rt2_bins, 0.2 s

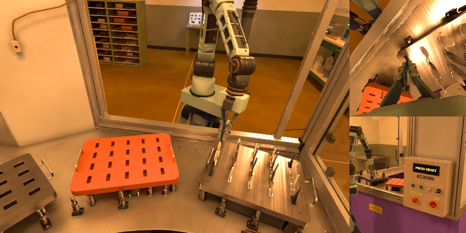R 330 290 152, 12 -1 -99, -1 100 -1, 4. Base. Camera 946 520 637, -66 -52 -54, -63 77 3

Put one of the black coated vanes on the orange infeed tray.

0 128 128 132 128 128 128 255 128 128 128
